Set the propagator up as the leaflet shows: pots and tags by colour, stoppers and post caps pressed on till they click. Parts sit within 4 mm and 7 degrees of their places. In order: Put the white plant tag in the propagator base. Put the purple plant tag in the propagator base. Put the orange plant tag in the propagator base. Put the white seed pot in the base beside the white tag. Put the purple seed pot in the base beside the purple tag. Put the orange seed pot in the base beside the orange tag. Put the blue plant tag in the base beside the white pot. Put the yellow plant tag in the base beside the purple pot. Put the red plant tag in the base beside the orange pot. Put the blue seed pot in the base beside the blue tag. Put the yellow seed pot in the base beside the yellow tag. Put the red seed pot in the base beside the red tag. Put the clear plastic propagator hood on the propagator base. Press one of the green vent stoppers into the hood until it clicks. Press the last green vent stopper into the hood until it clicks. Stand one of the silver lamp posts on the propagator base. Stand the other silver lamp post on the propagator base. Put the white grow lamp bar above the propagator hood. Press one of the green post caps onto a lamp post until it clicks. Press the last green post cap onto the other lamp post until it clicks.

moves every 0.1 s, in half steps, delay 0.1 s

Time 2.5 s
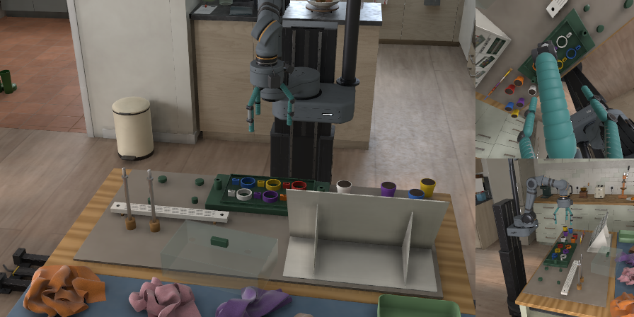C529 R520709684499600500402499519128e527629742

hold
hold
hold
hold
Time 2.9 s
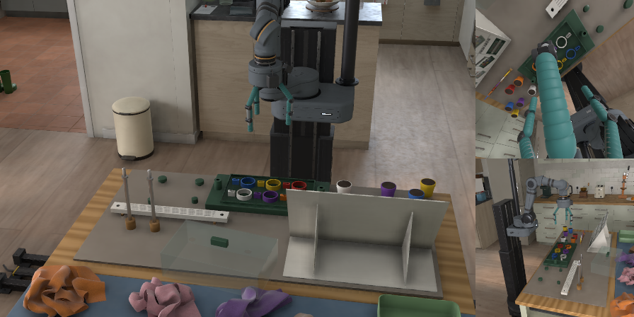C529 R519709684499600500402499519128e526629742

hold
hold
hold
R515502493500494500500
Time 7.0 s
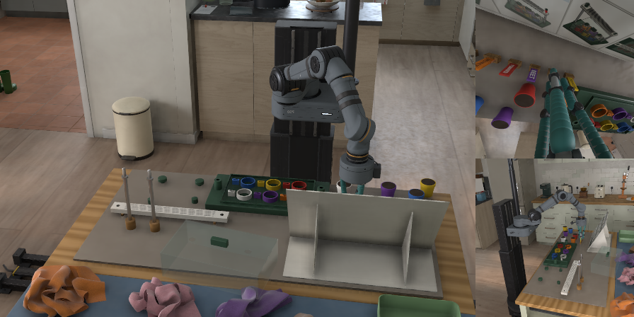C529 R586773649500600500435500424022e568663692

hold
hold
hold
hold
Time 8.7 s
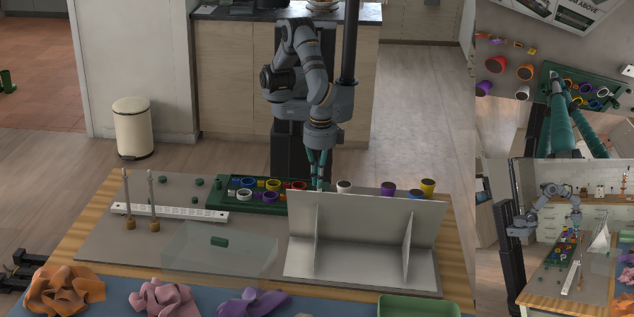C529 R557750661500600499435500424006e547645709

R401500543
R401500543
R400500541
R400500541
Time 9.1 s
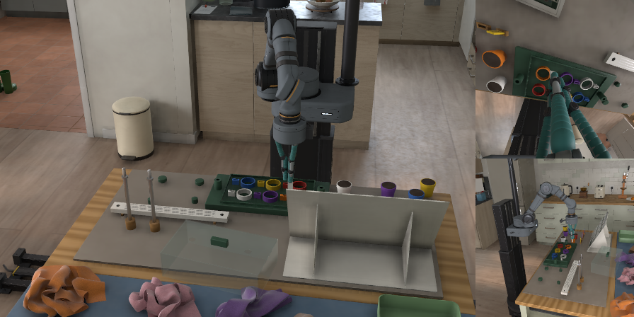C529 R535750671500600500435500424006e533641717

R400500541
R400500541500500500500
R401500543
R403500542
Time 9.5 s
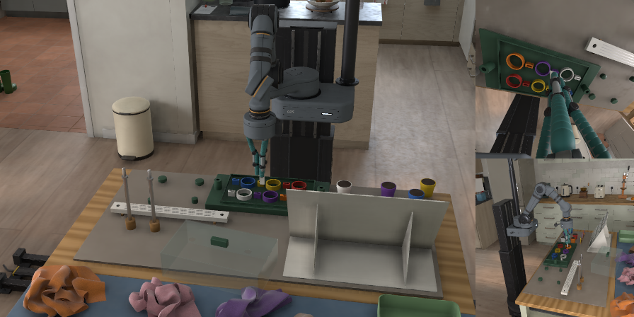C529 R512750680501600500435500424006e520639724

R406502540
R414506534
R435514525
R461520515
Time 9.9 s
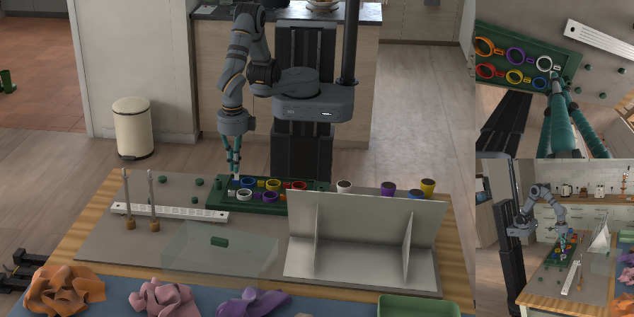C529 R493751688501600500435501424006e509639730

R483520506
R496520502
R500514500
R502508499
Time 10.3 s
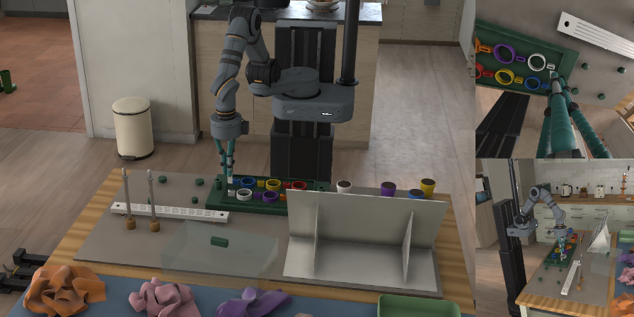C529 R489755690501600500435501424006e506641730

R502504499
R502504499
hold
hold
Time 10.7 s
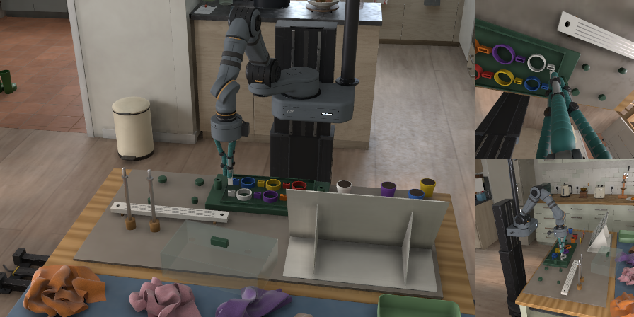C529 R489756689500600500435500424006e505642729

hold
R503506501
R505514502
R504520500
R502520499
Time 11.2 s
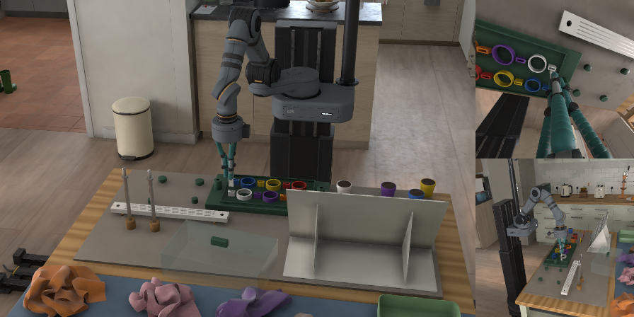C529 R490759690500600500435500424006e505642728

R500514500
R500508500
R500504500
hold
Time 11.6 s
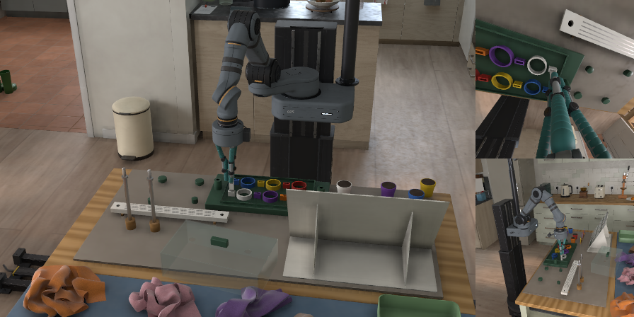C529 R490761690500600500435500424006e505644726

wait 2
R500504500
R500506500
R500506500
R498504501
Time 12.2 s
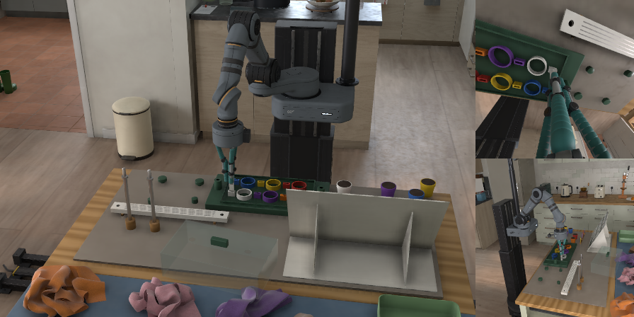C529 R490762690500600500435500424006e505644726

R498504501
R500504500
hold
R500502500
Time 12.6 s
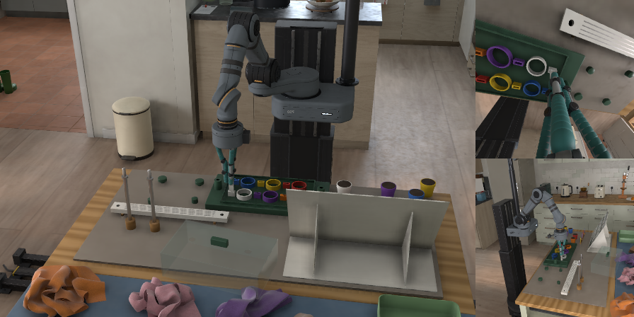C529 R490763690500600500435500424006e504645725

R500506500
R500510500
R500512500
R500512500
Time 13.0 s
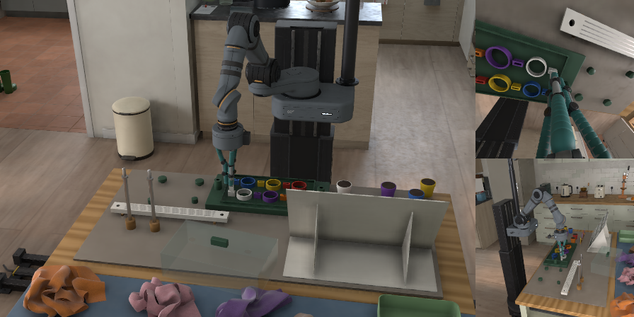C529 R490764690500600500435500424006e504645725

R500512500
R500510500
R500508500
R500506500
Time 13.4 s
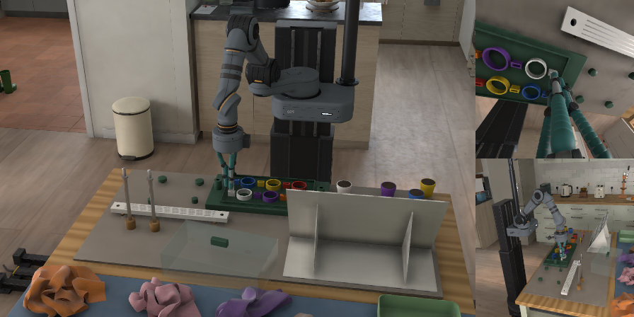C529 R490767690501600500435500424006e504647723

R500500500
hold
hold
hold
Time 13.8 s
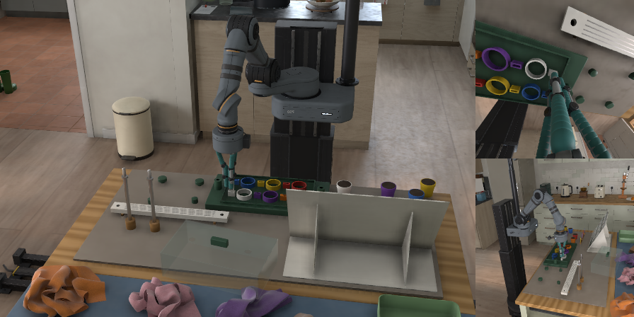C529 R490767690500600500435500424006e504647723

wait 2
R500500500501500502512
hold
R500500500
hold
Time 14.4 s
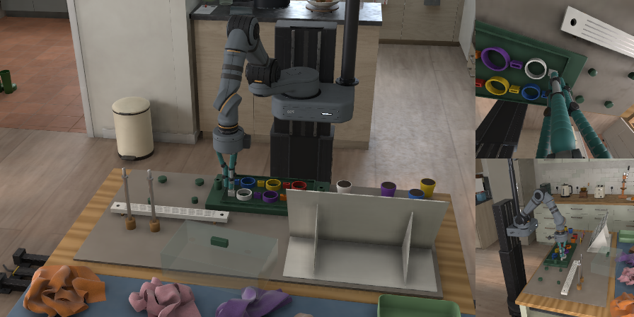C529 R490767690500600500435500424010e504647723

hold
hold
hold
hold
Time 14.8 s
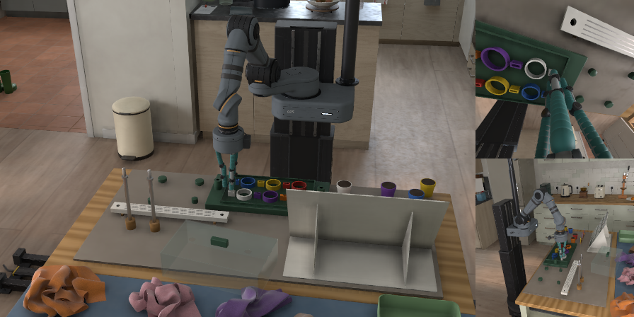C529 R490767690500600500435500424018e504647723

R500484500
R504466498500500500506
R514448496
R525438491
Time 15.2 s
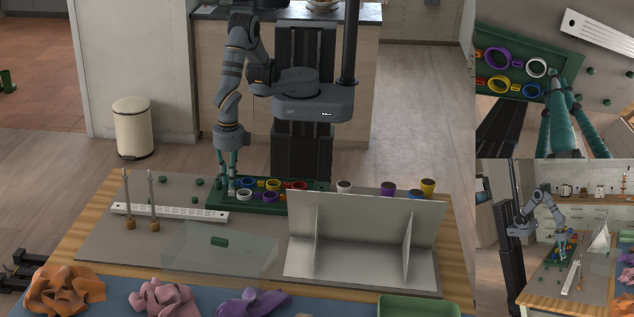C529 R490763689500600500435500424019e505645725

R545440482
R564450476
R581464470
R592478465
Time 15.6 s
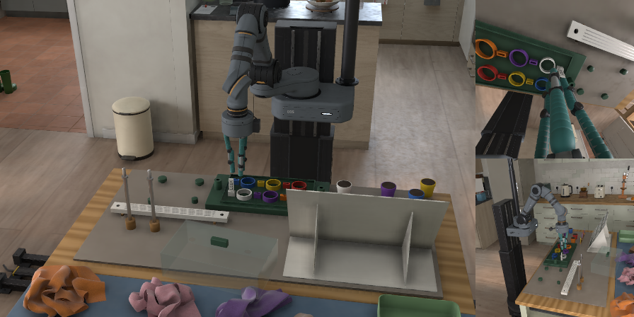C529 R500751686499600500435499424024e513638729

R595488464
R597494463
R596498461499500498500
R597500463
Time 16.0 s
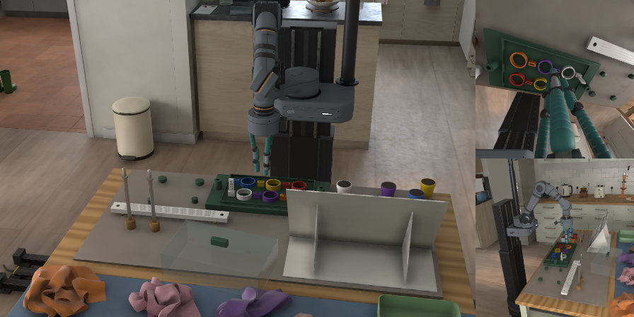C529 R520747678499600500435500424024e524637724

R597500463
R597500463
R597500463
R597502463
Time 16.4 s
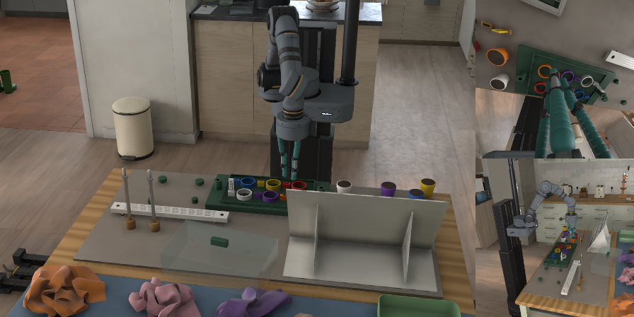C529 R542747669499600500435500424024e537639717

R597500463
R597500463
R595500464
R595502464
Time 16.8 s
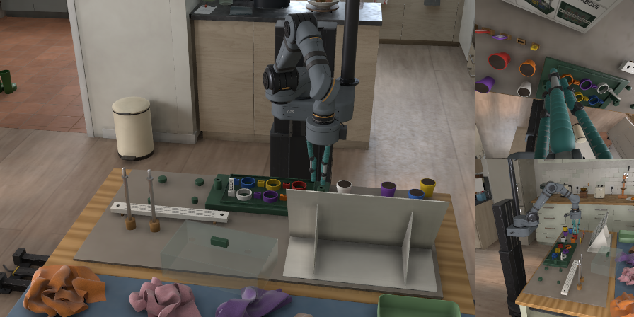C529 R564747661499600500435500424024e550642709

R597506463
R595512462
R589522464
R576532470
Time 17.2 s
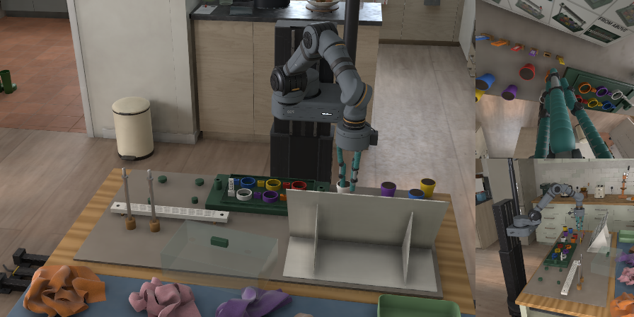C529 R585748653499600500435500424024e565649701

R552540479
R527544488
R510536493
R502524499
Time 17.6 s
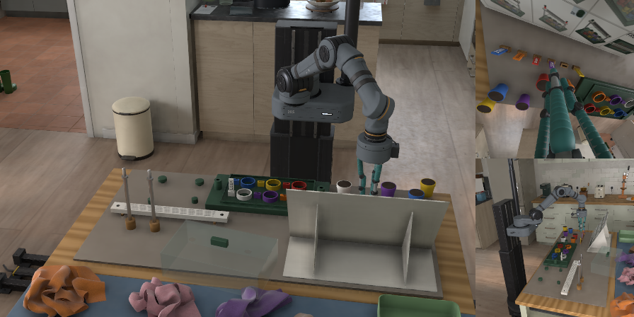C529 R597757648499600500435500424024e575657695

R498514501e495510498
R498508501e492508501
hold
hold
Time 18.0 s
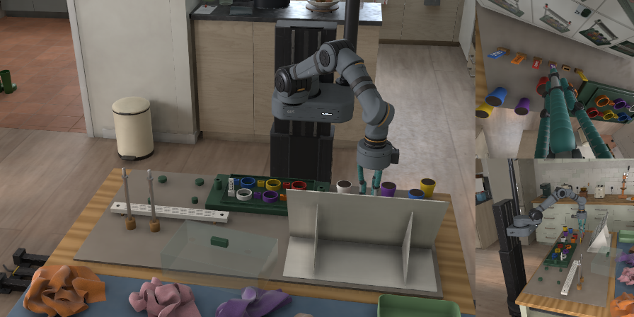C529 R598761648500600500435500424024e574659695

hold
R498504495
R493510490
R494526492
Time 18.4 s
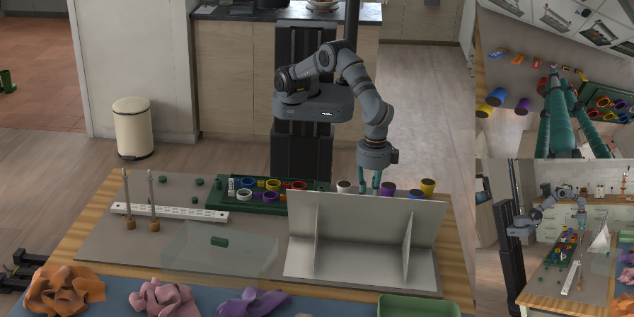C529 R597761648500600500435500424024e574660694

R499540498
R500542500
R502536499
R500526500
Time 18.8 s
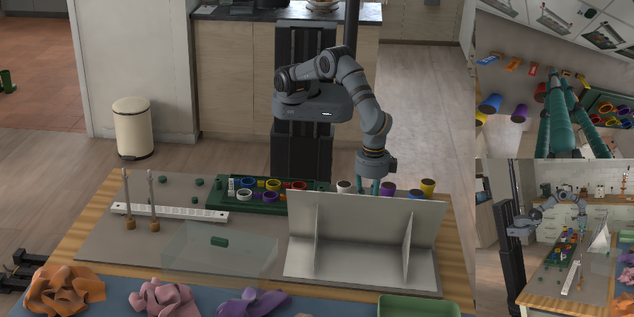C529 R597768647500600500435500424024e575664692

R500518500
R500510500
R500506500
hold
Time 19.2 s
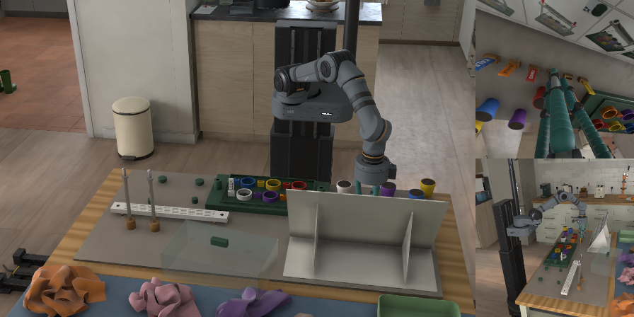C529 R597773647500600500435500424024e575666691

hold
hold
R500500500500500500482
hold
hold
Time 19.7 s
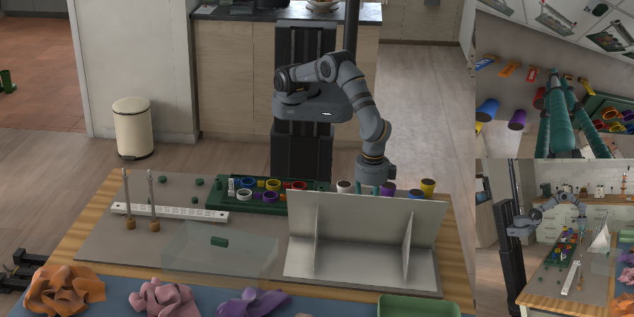C529 R597773647500600500435500424023e575666691

hold
hold
hold
hold
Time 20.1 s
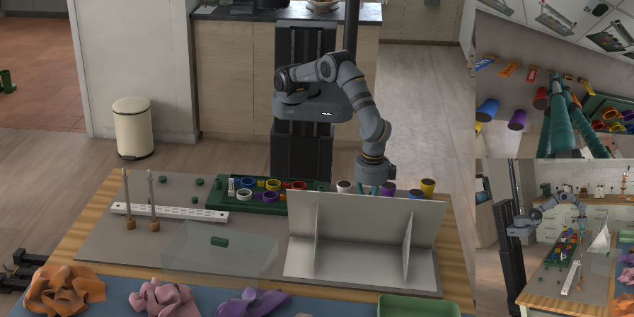C529 R597773647500600500435500424006e575666691

hold
R500484500
R498464501
R493446503
R482436508
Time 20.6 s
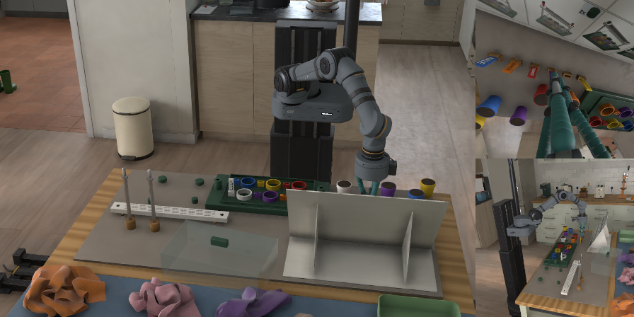C529 R596768647500600500435500424006e575664692

R462438517
R444448527
R425462534
R412474539
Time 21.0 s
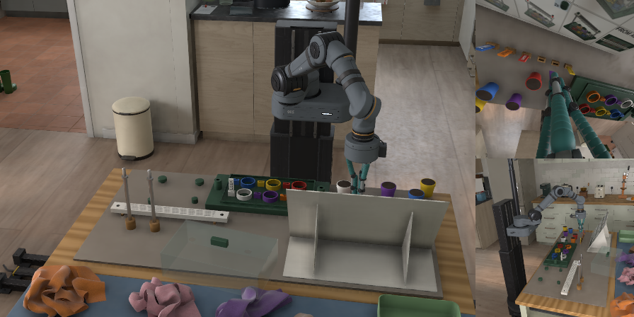C529 R587755651500600499435499424006e567654698

R408486544
R406494545
R405498543
R405500543
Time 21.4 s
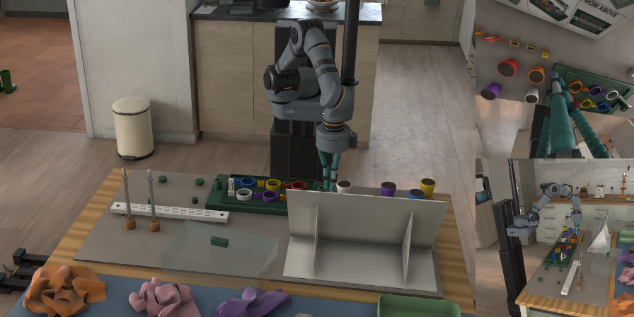C529 R566752661500600499435499424006e553646706

R406500545
R404500545
R403500544
R405502543
